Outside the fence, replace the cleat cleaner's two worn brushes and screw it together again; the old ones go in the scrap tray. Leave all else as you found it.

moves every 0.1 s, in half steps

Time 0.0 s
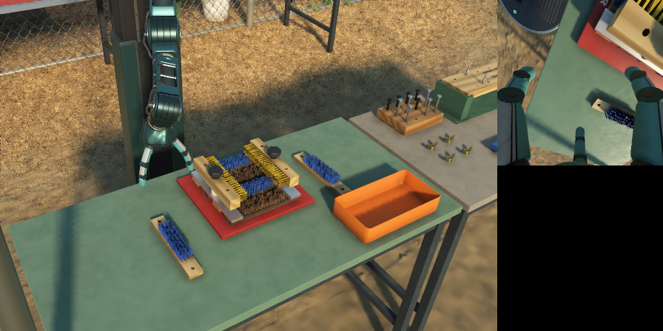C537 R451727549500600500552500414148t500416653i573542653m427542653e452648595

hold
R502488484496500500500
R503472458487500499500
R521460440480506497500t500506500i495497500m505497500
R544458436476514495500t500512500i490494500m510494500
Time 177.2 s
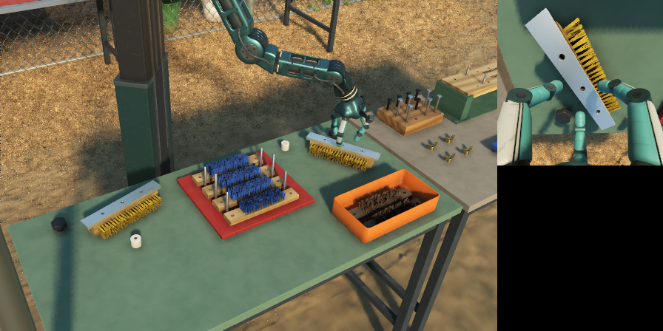C537 R593740612498600498400498496064t500460653i535520652m465520652e513667623

R498500499
hold
hold
hold
R502514501
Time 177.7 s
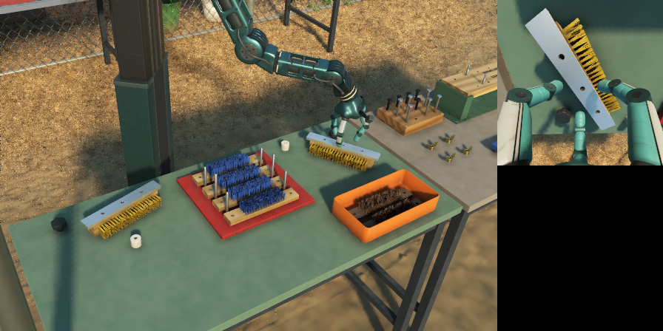C537 R593740612499600498400499496064t500460653i535520652m465520652e513667623

R502530501t500503500i498499500m502499500
R502532501498498499500t500509500i493496500m507496500
R502526501t500505500i496498500m504498500
R502514501500500500500t500505499i494496499m506496499
Rt500509497i488493496m512493496
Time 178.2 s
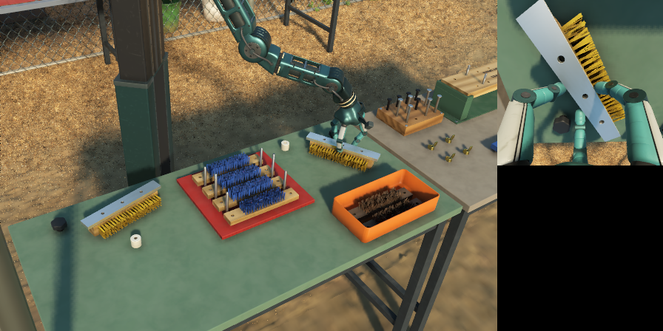C537 R594746612499600497400499495053t500466653i530517652m469518652e516666623

Rt500516495i480488493m520489493
Rt500515495i480489492
Ri479488492m515491494
Rt500510496
Rm512493495
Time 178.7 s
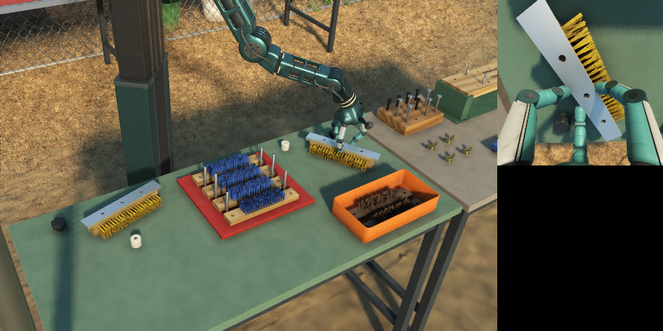C537 R594746612499600497400499495039t500475650i530517652m479512650e516665623

R498502499
R498498499t500508497
R498472499
R497440497
R482418485500506500500
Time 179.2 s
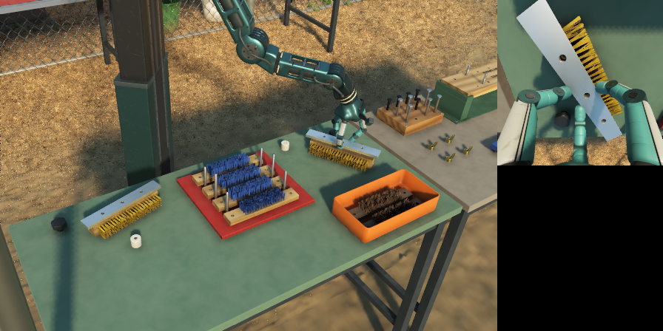C537 R594743612499600498400498495038t500476650i531518653m480511650e513667623

R459418473500510500500t500506498i479488492m509495496
R435440458500516500500
R418468445497522501500t500505498i480488493m508496497
R412484440497524503500i481489493m507496497
R412488440499524504500t500504498m506496497
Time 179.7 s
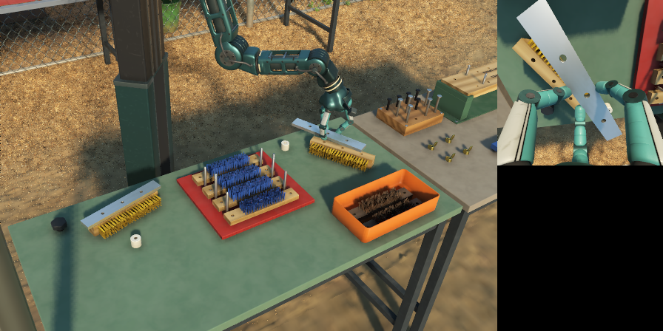C537 R579728602499600497400499509038t500476650i531518653m480511650e497673623

R412490440499524502500i482489493
R409490441499524502500i482490494m506497498
R409488441497524501500m506497497
R411488442497524503500i481489493m507496497
R412488440499524504500
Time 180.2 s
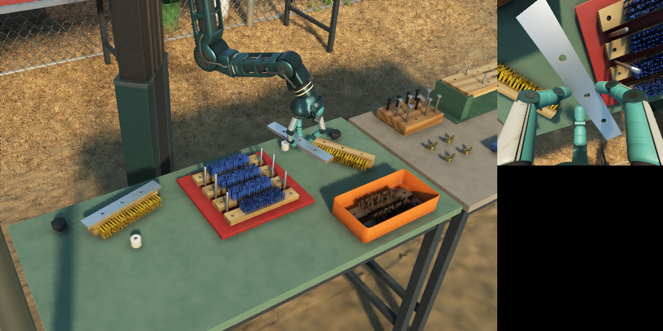C537 R552724584497600497406498533038t500476650i531518653m480512650e482676626

R414490441499522504500
R427498450497518501500
R445504464499514502500
R469504480499510502500i480489493
hold
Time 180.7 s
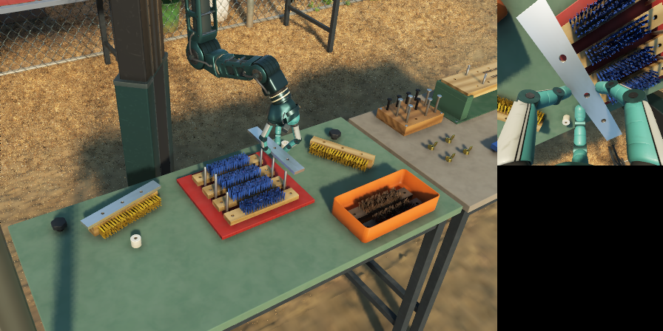C537 R535724573495600497412497547038t500476650i531518653m480512650e476676629

R500500500
hold
hold
hold
hold
R500506500499500504500
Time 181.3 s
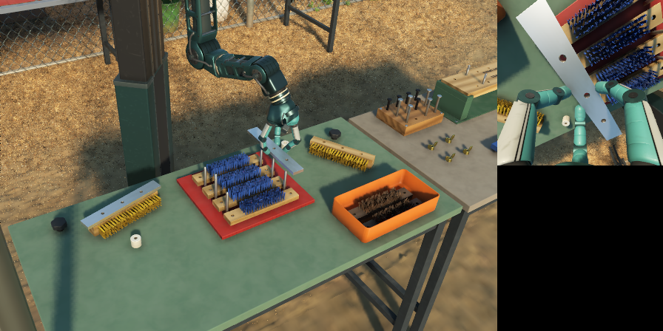C537 R535724573495600497412497548038t500476650i531518653m480512650e476676629

R503512499498500506500
R503514499
R500512500
R497516501
R497520501
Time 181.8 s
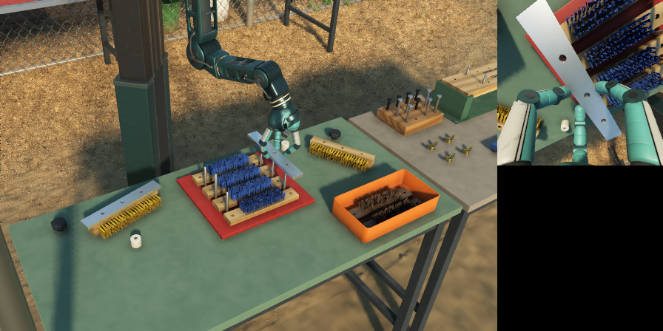C537 R535728573492600496412495548038t500476650i531518653m480512650e477676629

R500522500
R500520500
R500512500
hold
hold
hold
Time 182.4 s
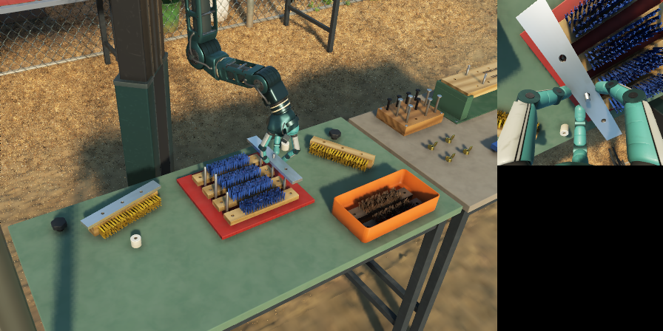C537 R535732573493600496412495548038t500476650i531518653m480512650e476676629

R500522500
R500546500
R500558500
R500556500
R500544500
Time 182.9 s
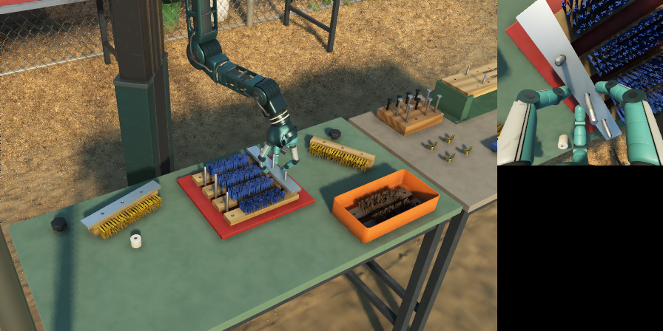C537 R535742573492600496412495548038t500476650i531518653m480512650e477676628

R500528500i481489493
R496512499t500500499i486492495m502499499
R494502498t500491502i496498498m492504502
Rt500485503i503502500m486508503
Rt500485503i504503500m485508503
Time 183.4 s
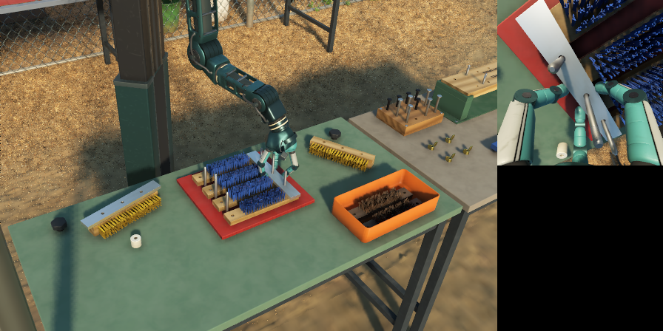C537 R535747572493600496412496548044t500471651i531518653m476514651e477676628

Rt500488501i505503500m488507501
Rt500496500i503502500m495503500
R500496500m499500500
R500472500t500502500
R500444500
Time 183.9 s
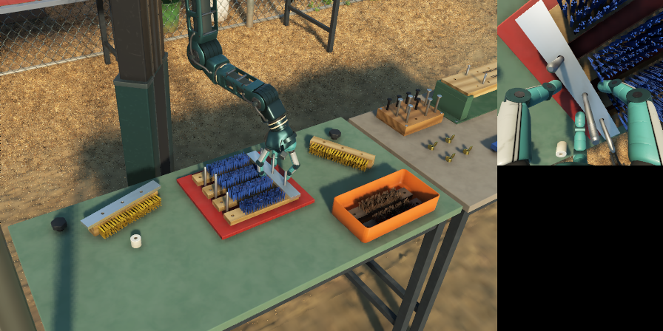C537 R535747572492600496412495548066t500459652i535520653m464521653e477676628

R500420500
R500408504500496500500
R505416526503486499500
R511440549503472499500t500503500i497499500m503498500
R516480570503460499500t500508500i493496500m507496500
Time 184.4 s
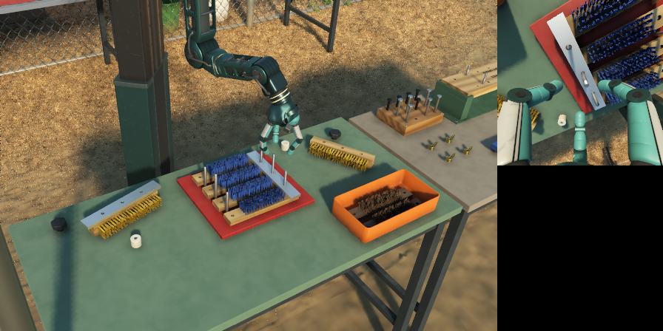C537 R535726576494600496409496541064t500460652i535520653m465520653e475676630

R519514583503454497500t500511500i489494500m510494500
R522530588503450497500t500504499i494497499m506497499
R519534589503450497500t500501500i499499500m501499500
R519536589505450498500t500503500i497499500m503498500
R520536587508450497500t500507499i493496498m507496498
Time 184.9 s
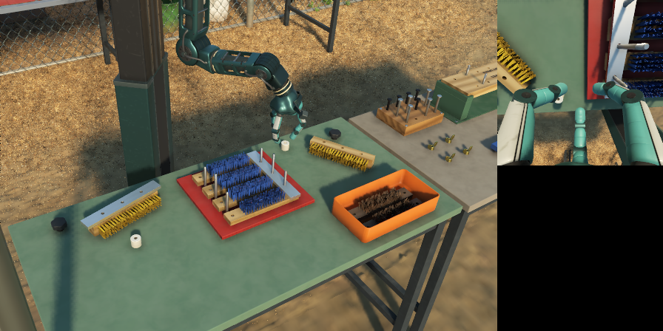C537 R541731600498600496400497494046t500469652i527516652m473516652e468676634

R521540583506452496500t500501500i499499500m502499500
R519546578505456498500t500503499i496498499m504498499
R512554556504468500500t500499501i501501501m498501501
R508552529503482499500
R503534510
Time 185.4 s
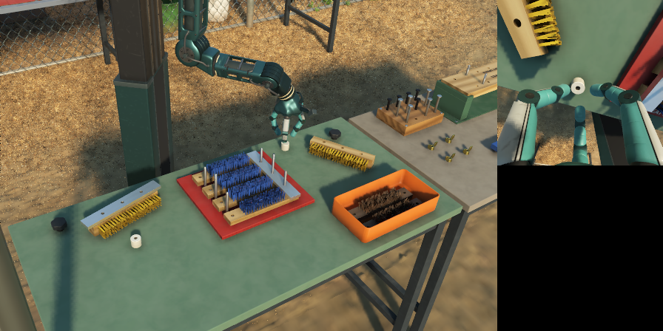C537 R545744617499600499408499461038t500472652i524514652m476514652e467676633

hold
hold
hold
hold
hold
hold
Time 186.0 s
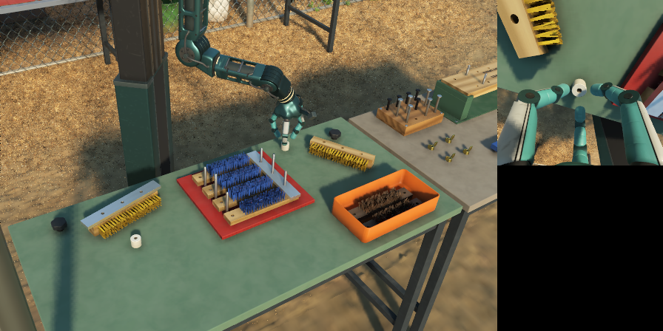C537 R545745617500600499408500461039t500472653i524514652m475514652e468676633

R502516501
R502532501t500503500i498499500m502499500
R502536501t500509500i493496500m507496500
R502528501t500504500i498499500m503499500
R503516499t500505498i494497498m506497498
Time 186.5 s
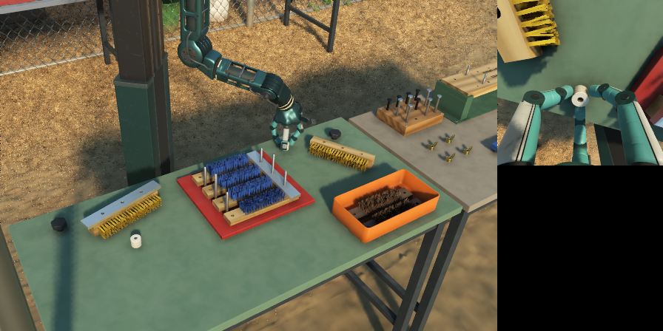C537 R545752618500600499408500461029t500478653i520512652m479512652e469676632

Rt500503500i498499500m502499500
R500500500t500505500i497498500m503498500
Rt500499501i501501501m499501501
Rt500501498i497498498m503498498
R500500500502500501500t500504497i492496496m508496496
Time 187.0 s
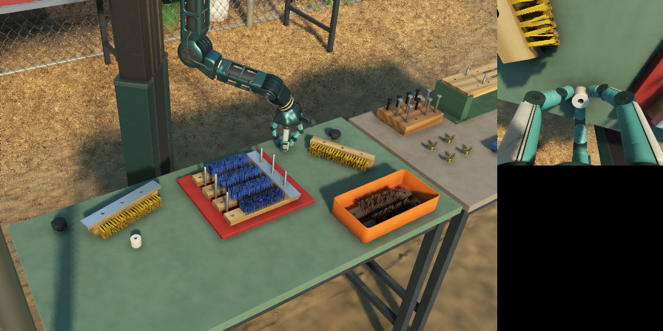C537 R545753618500600499408500461025t500480652i518511652m481511652e469676632

R500482500t500507496i490494495m510494495
R500450500t500505498i493496497m507496497
R498420499t500503499i495497498m505497498
R500400500t500504499
R496396488500508500500t500505498i494496497m506496497
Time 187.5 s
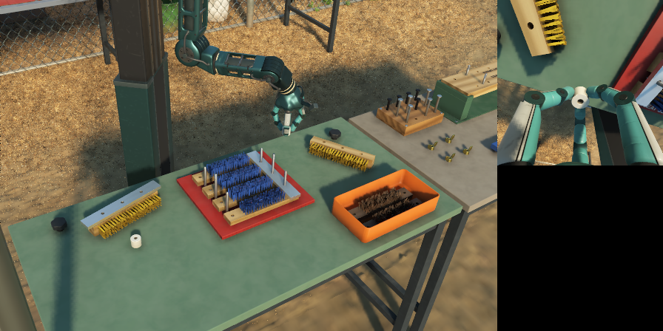C537 R545734617500600500408500461023t500480651i518510651m482510651e467676633

R490406464500520500500t500506498i492495497m508495497
R482430435500534500500i492495496m508495496
R478464414500546500500
R474488402499554502500
R473496397499558502500
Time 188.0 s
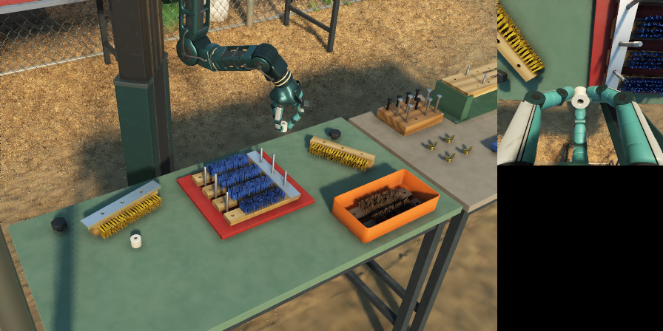C537 R541722600501600500400501493023t500481652i517510651m483510651e468676635

R472500395499558502500
R472500395499556502500
R474498402497552501500
R479498417497546501500
R486500443497532501500
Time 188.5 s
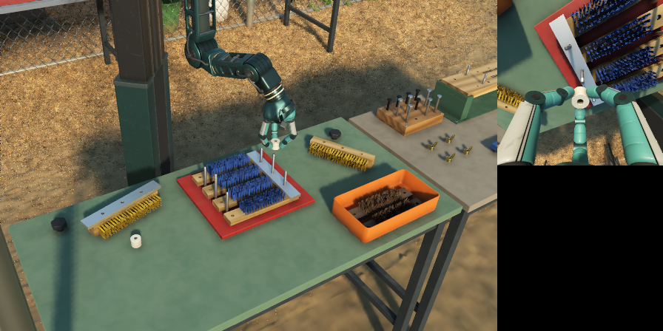C537 R533721573500600501410500544023t500481652i517510651m483510651e475676630

R493500474498514499500
Rt500505498i494496497m506496497
Rt500503498i496497498m504497498
hold
R500500500499500502500i495497498m505497498
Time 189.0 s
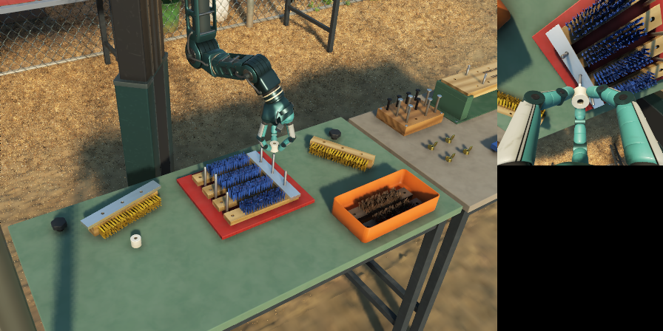C537 R533721571500600500412500547024t500480651i518510651m482510651e475676629

hold
hold
hold
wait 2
R502500501
hold
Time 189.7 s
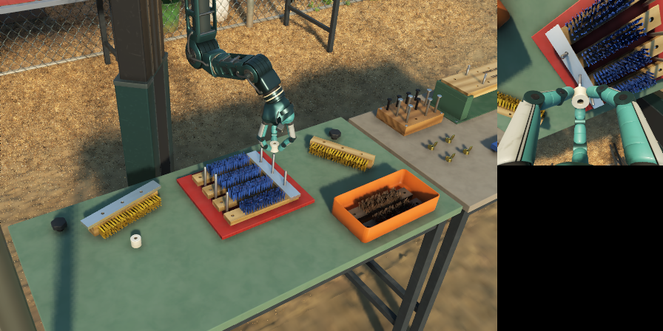C537 R533721571500600500412500547024t500480651i518510651m482510651e476676629

hold
hold
R503508499502500501500
R503518499503500503500
R503518499
R501514498
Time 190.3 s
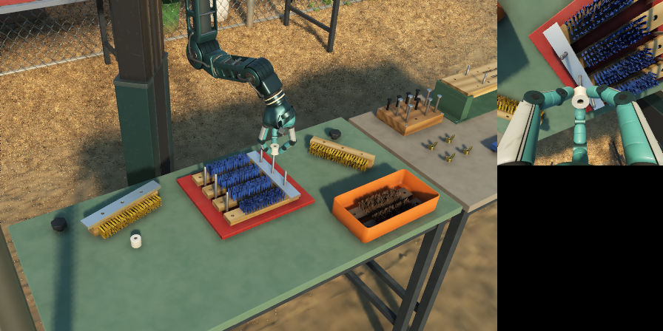C537 R533724571498600501412498547024t500480651i518510651m482510651e476676628

R500512500
R500510500
Ri495496497m505496497
R500502500i495496498m505496498
Ri495496498m505496498
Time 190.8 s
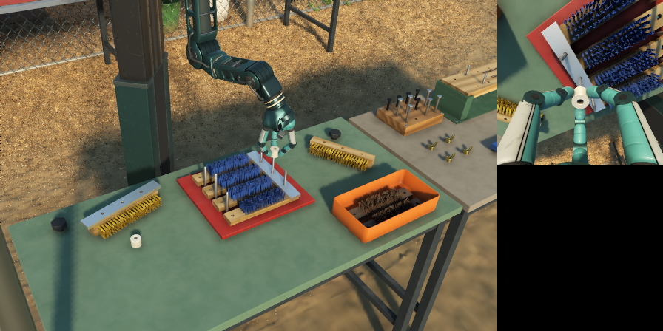C537 R533726571498600501412498547023t500480651i517510651m482510651e476676628

Rt500503499i495496498m504496498
R500504500i495496498m505496498
R500524500
R500548500i495496497
R500560500i495496497m505496497
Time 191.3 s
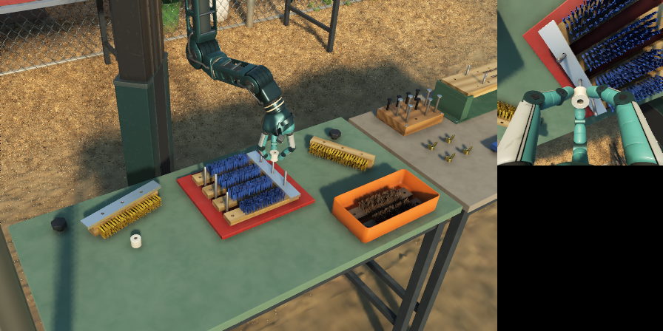C537 R533731571498600501412498547024t500480651i518510652m482510651e476676629

R500562500i495496497m505496497
R500550500i495496498m505496498
R502534501t500502499i496497498m503497498
R502518501t500501500i499499500m501499500
Rt500499500i501500500m499500500
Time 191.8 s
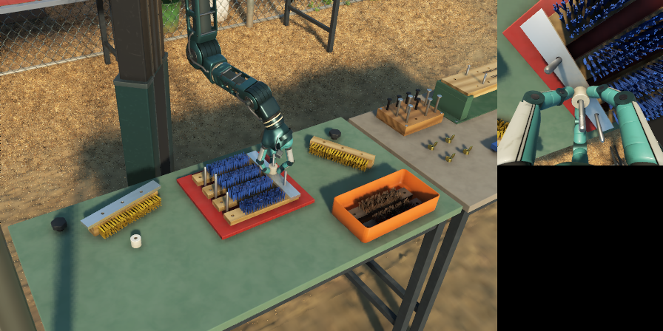C537 R533743571498600501412498547024t500480651i518510651m482510651e476676629

Rt500498500
Rt500498500i501501500m498501500
Rt500497500i502501500m498501500
Ri502501500m498501500
Rt500498500
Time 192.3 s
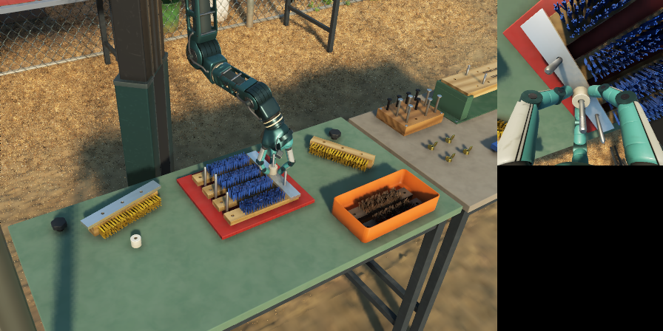C537 R533743571498600501412498547029t500477651i520512652m480512652e476676629

R498496499t500498500i502501500m498501500
R498470499t500497501m498501501
R500440500i502501501m498501501
R504414501
R512408507500498500500t500497500i504502500m497502500
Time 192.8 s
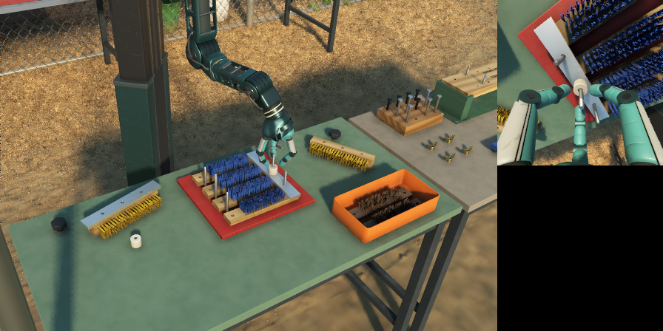C537 R533732571499600501412498547036t500474652i523513652m477513652e476676629

R538434523500490500500t500491500i508504500m492505500
R567470543500482500500t500486500i512507500m488507500
R582502553500480500500t500483500i515509500m485509500
R586522555500478500500t500482500i516509500m484509500
R586530555501478498500t500483500i516509500m484509500
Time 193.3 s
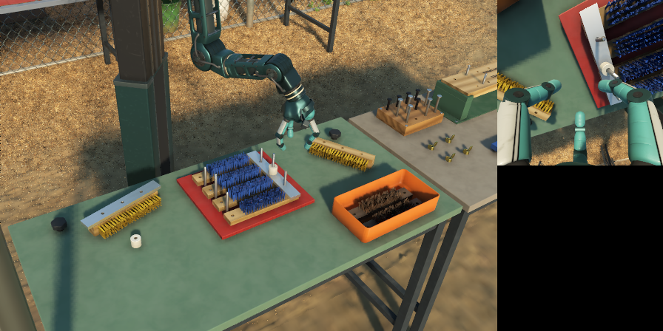C537 R548724580498600500407499536067t500457652i536521653m464521653e481676626

R586530555501478498500
R584530554501478498500
R585530552501478498500
R587530553501480496500
R586530555501480496500
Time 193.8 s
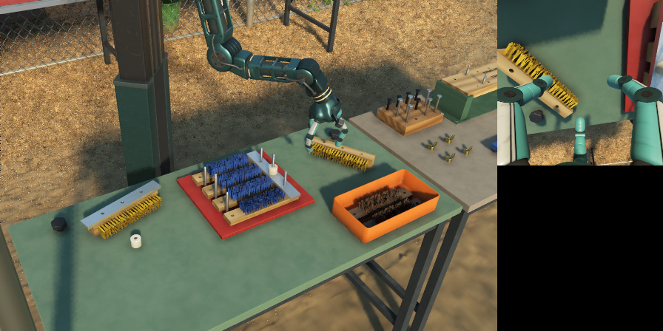C537 R570732595499600500401499516096t500443652i549528653m451528653e494674623

R584530554501478498500
R582530553501478498500
R567534543501484498500
R546534531501488498500
R522522515
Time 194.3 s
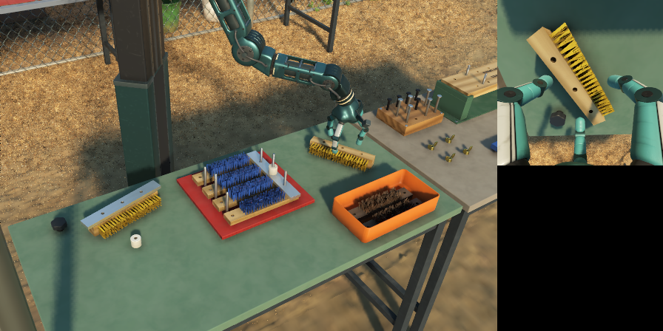C537 R591741608499600500400499498097t500443652i549528653m451528653e512667622

hold
hold
R498500499
hold
hold
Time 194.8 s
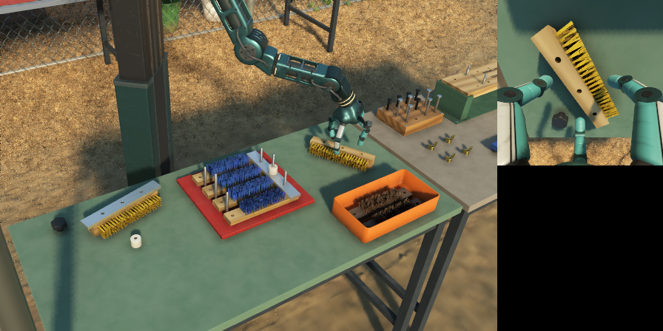C537 R592743609500600500400500497097t500443652i549528653m451528653e513667622

hold
R500514500
R500526500
R502530501
R502530501t500503500i498499500m502499500
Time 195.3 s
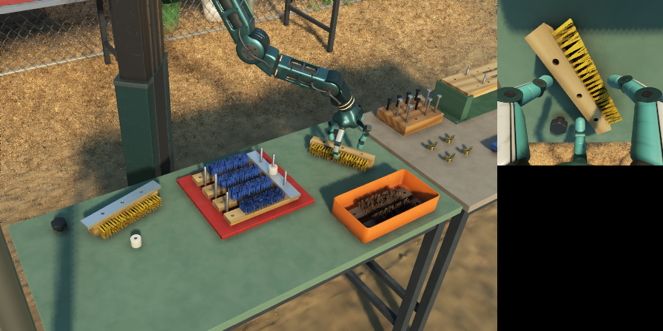C537 R593747609500600500400500497097t500443652i549528653m451528653e515666622

R499526502t500509500i493496500m507496500
R497522501t500512500i490494500m510494500
Rt500501500i499499500m501499500
Rt500502500i495497500m504498500
R500500500t500505499i489494498m508495498
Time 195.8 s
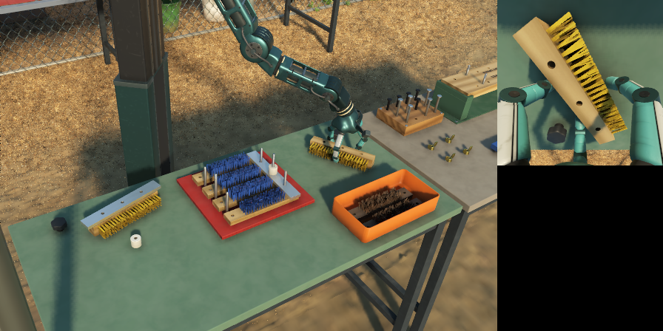C537 R592751609500600500400500497084t500450653i545526653m457525653e517665621

R501500498t500511498i485491497m514492497
R501500498m512493498
Rt500511499i483490497m513492498
hold
hold
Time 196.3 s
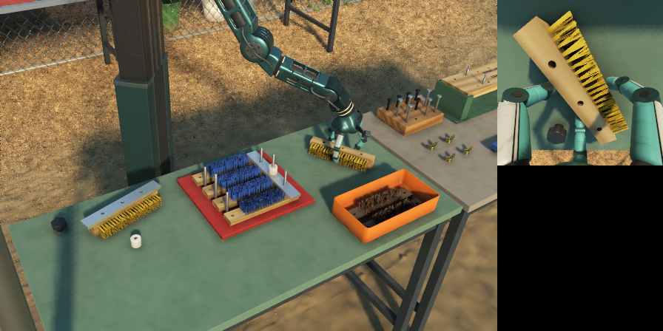C537 R593752609500600500400500497074t500457652i545526652m464521652e517665621

R500470500
R500440500m508495498
R497414497t500505499i483490498m507496499
R488406493500502500500t500504499i484491498m506497499
R466416478498508499500
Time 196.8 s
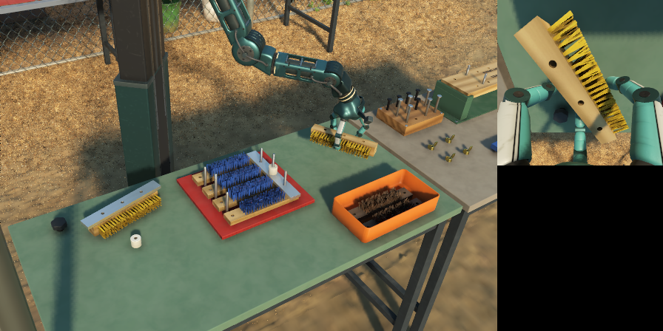C537 R592738609500600500400500497074t500458652i545526653m465520652e510668622

R440438462500516500500t500503499i485491498m505497499
R423462451499520502500
R418476447499520502500t500504499i484491498m506497499
R414484445499522502500t500505499i483490497m507496498
R414484445499522502500t500506499i482489497m508495498
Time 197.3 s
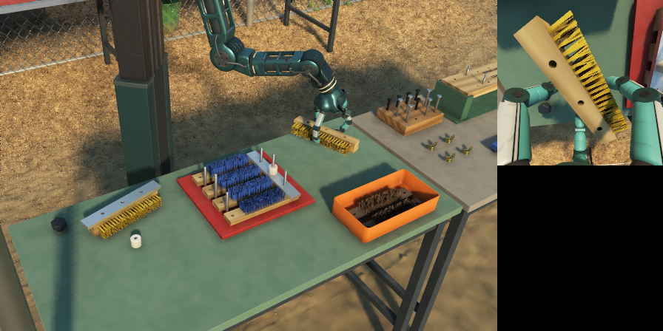C537 R572725596500600500401500514074t500458652i546526653m464521652e493674623

R416484446499522502500
R416484446497522501500
R416486446497522501500
R414486445499520502500
R414484445499520502500t500505499i483490497m507496498
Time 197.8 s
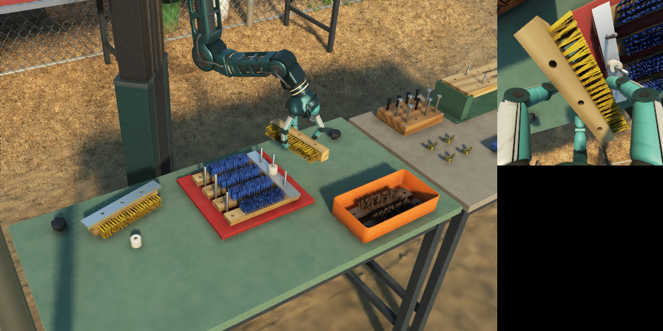C537 R549721581500600499406500534073t500458652i546526653m465520652e480676626

R417486449499520502500
R429494455499518504500
R447500466499514504500t500504499m506497499
R473502481499508502500
R492502493
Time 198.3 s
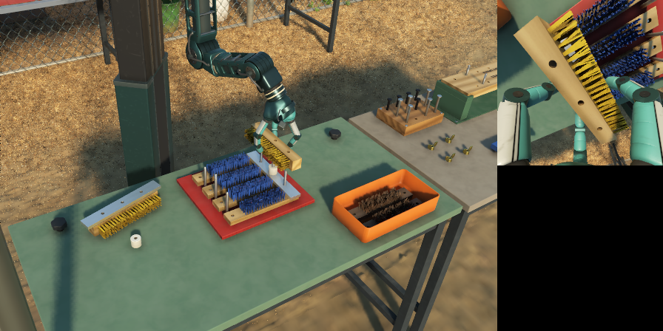C537 R533720571499600499412499547074t500458652i546526653m465520652e476676629

hold
Rt500505499m507496498
hold
hold
hold
R499506502
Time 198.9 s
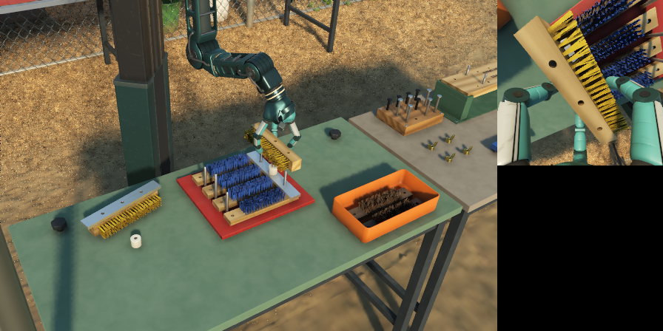C537 R533720571499600499412499547073t500458652i546526653m465520651e476676629

R499514502500502500500
R499518502
R499516502
R499516502
R500520500
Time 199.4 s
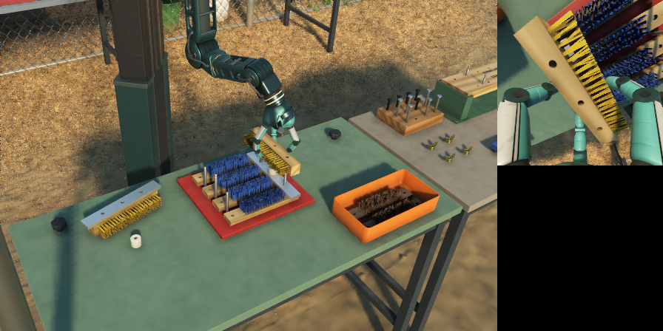C537 R533725571499600499412499548073t500458652i546526653m465520651e475676630

R500522500
R500520500
R500512500
hold
hold
hold
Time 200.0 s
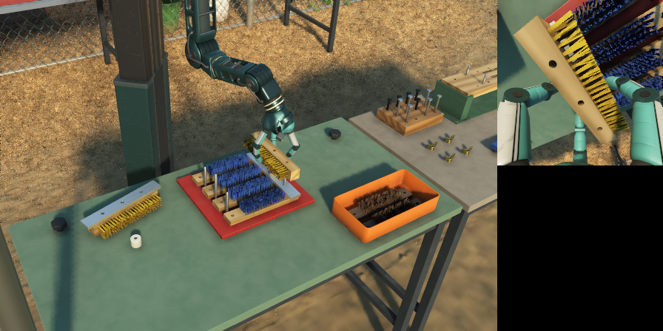C537 R533729571499600499412499547073t500458652i546526653m465520651e475676630

R499516502
R500534500
R498532499
R498520499i482490497
R498510499501500498500t500501500i487493499m502499500
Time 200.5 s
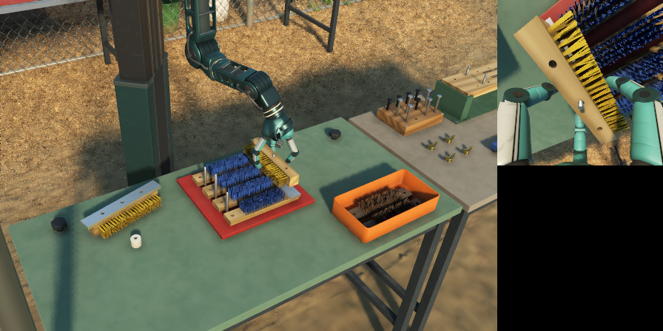C537 R533735571498600499412499548073t500458652i546526653m465520651e475676630

R496502499t500492501i496498500m493504501
R496500499t500486501i502501500m487507501
Rt500486501i504502500m487508501
Rt500490500m489506500
Rt500497500m496502500
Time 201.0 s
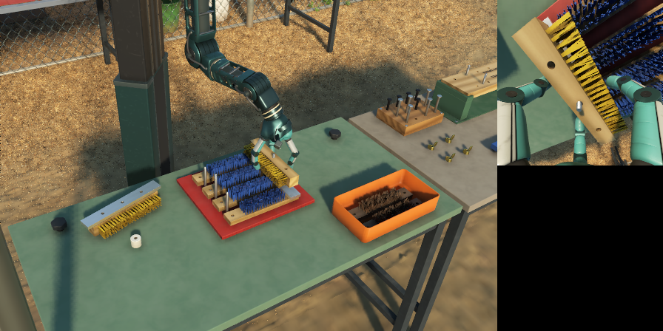C537 R532735571499600500412499548096t500443653i548528653m451528653e475676630

R500494500
R501468503t500501500m501499500
R504442506500496500500t500502500i498499500m502499500
R522438526500486500500t500508500i493496500m507496500
R544450547500474500500t500511500i490494500m510494500
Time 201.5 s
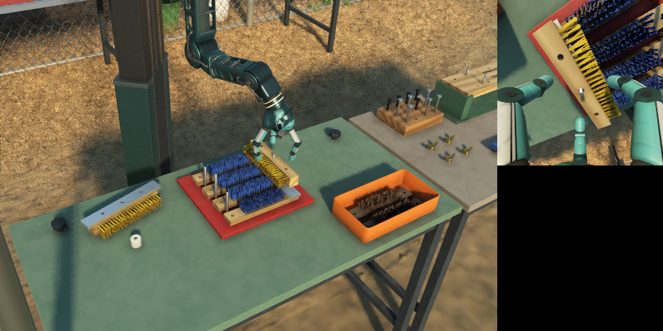C537 R534726573499600499410500544093t500445653i547527653m452528653e475676630

R562478567500462500500t500511500i490494500m510494500
R569502576500458500500t500511500i490494500m510494500
R570516579502458501500t500512500i489494500m511494500
R570516579503456499500t500502499i498499499m502499499
R570518579503456499500t500505498i493496498m507496498
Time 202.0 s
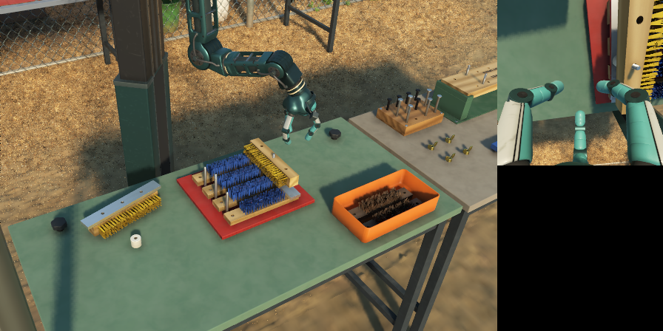C537 R552725593499600499400499508060t500462653i533519653m467519653e478676628

R568518578501456498500t500503500i498499500m502499500
R569516576501458498500i496498500m504498500
R571516577503458499500t500503501i498499501m503499501
R570518579503458499500t500503499i495497499m505497499
R570516579503456499500t500502500i499499500m501499500
